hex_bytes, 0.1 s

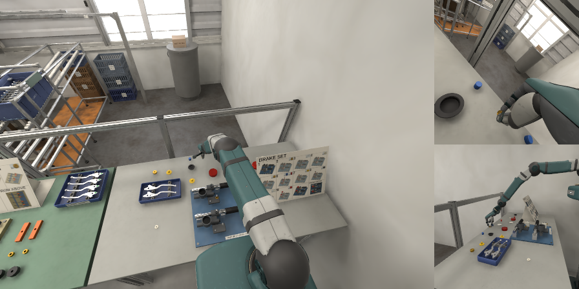R -100 904 740, 0 100 1, -32 -1 95, 0, tips 15 37 125, 16 56 126, 7 44 68. Base. Head -11 47. Camera 954, 0 73 68, 100 0 0

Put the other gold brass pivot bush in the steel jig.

7B970976A8117F2815FFF800800800800800800800800800800800800800800
